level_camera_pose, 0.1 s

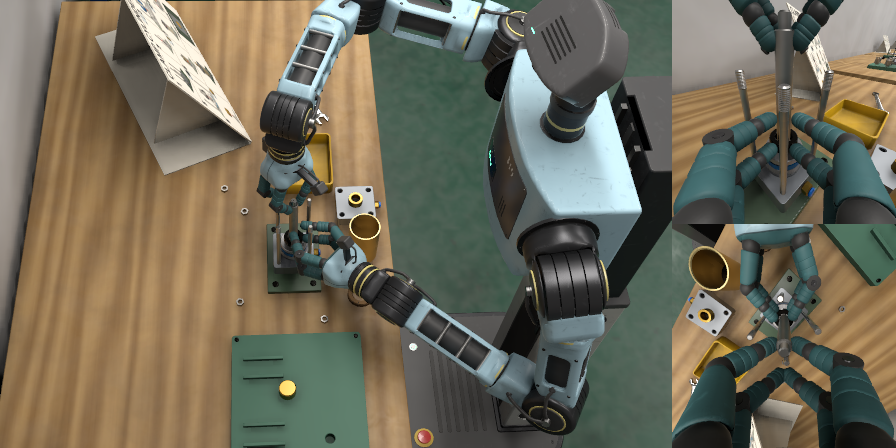R -26 1261 858, 0 100 0, -72 0 -69, 9, tips 19 -12 130, 19 13 131, -19 5 130, -19 -5 130. L 4 1350 830, -74 17 65, 66 0 75, 13, tips 18 15 131, 19 -15 131, -19 -15 132, -19 14 131. Base. Camera 1447, 4 84 54, 100 -5 0
R494815465500600500428500431009t500500500i500500500m500500500r500500500 L501837458426517565566500575013t500500500i500500500m500500500r500500500 B500500500

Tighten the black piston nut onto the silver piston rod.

R495815466500600500402500479000t500526485i500461472m500464470r500536470 L501837458426517565566500575014m500502500r500497499
